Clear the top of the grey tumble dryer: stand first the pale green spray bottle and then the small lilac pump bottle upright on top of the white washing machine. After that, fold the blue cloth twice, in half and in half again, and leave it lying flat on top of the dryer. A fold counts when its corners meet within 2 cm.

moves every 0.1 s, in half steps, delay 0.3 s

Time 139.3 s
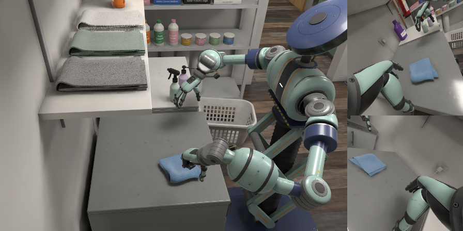C538 R523722556500600499413500450096t515488623i521604625m504607625r488607622e570707641 L522717440500600500565500424064t512497624i523381618m506456567r490458560e613692400

hold
hold
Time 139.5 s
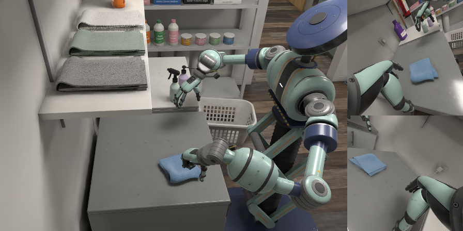C538 R523722556500600499413500450096t515488623i521604625m504607625r488607622e570707641 L522717440500600500565500424064t512497624i523381618m506456567r490458560e613692400

done
